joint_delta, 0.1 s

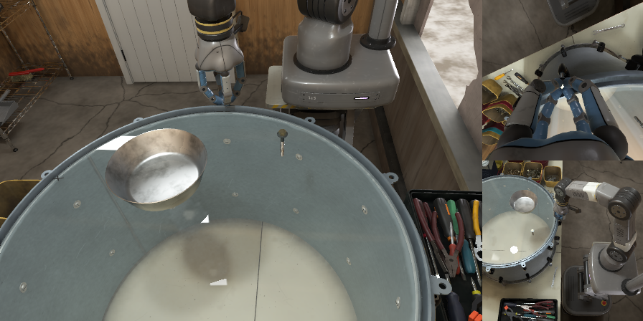R joints 36 13 107 0 60 -58, 301 -202 370, 1 -1 -100, 93 38 0, 5, tips 0 -9 124, 10 0 124, 0 9 124, -10 0 124. Torso joints 330. Camera 822 -83 751, -68 -13 -72, -11 99 -8

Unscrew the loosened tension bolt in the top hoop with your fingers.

R499505502499496221495t500503499i496500498m500500499r504500500
